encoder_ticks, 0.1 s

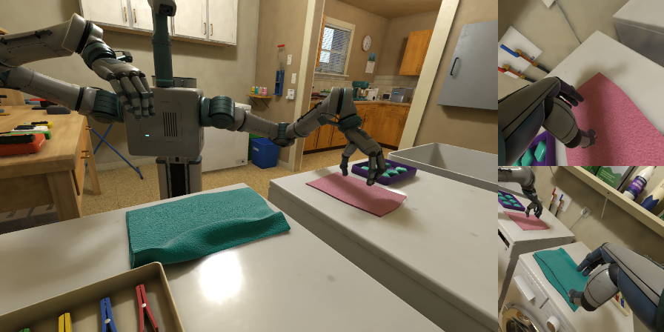R joints 126 52 91 127 88 59 -161, 389 41 203, 8 28 -96, 61 75 27, 36, tips 15 22 122, 21 73 123, 4 73 123, -13 74 120, -28 75 108. L joints 137 119 73 109 -85 -105 52, 372 607 50, -2 1 -100, -83 -56 0, 58, tips 15 -11 122, 21 -84 123, 4 -84 123, -13 -84 119, -28 -86 105. Torso joints 665. Camera 936 249 284, -93 8 -35, 6 100 5
3476,2643,3087,3497,3053,2719,219,36,15,22,122,21,73,123,4,73,123,-13,74,120,-28,75,108,3608,3405,2882,3286,1077,855,2643,58,15,-11,122,21,-84,123,4,-84,123,-13,-84,119,-28,-86,105,665

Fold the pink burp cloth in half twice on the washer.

3476,2643,3087,3497,3053,2719,219,36,15,21,122,21,74,123,4,73,122,-13,74,120,-28,75,108,3602,3428,2863,3302,1050,887,2632,58,15,-11,122,21,-84,123,4,-84,123,-13,-85,119,-28,-86,106,665
